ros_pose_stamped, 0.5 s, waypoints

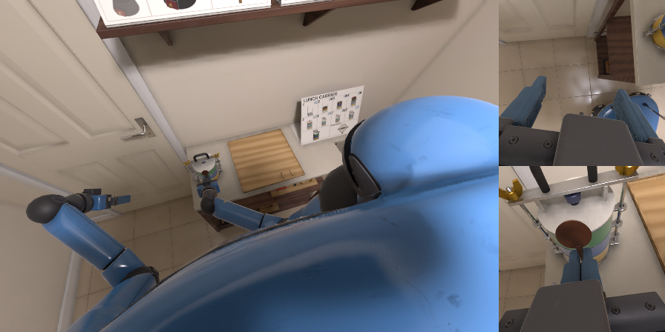R 525 -34 140, 80 -16 -57, -20 -98 -1, 6. L 549 323 278, 38 -20 -90, -48 -88 0, 94. Base. Camera 88 -33 935, 43 -24 -87, -49 -87 0
right_pose: {position: {x: 0.5248, y: -0.0344, z: 0.1402}, orientation: {x: 0.882, y: -0.090, z: 0.460, w: 0.041}}
right_gripper: {position: 0.0060}
left_pose: {position: {x: 0.5488, y: 0.3228, z: 0.2781}, orientation: {x: 0.945, y: -0.241, z: 0.214, w: 0.054}}
left_gripper: {position: 0.0940}
base: {forward: 0.0000, left: 0.0000, turn_left: 0.000}

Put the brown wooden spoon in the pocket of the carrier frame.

right_pose: {position: {x: 0.5253, y: -0.0344, z: 0.1022}, orientation: {x: 0.883, y: -0.088, z: 0.459, w: 0.043}}
right_gripper: {position: 0.0004}
left_pose: {position: {x: 0.5481, y: 0.3226, z: 0.2784}, orientation: {x: 0.946, y: -0.241, z: 0.211, w: 0.054}}
base: {forward: 0.0002, left: -0.0004, turn_left: 0.000}
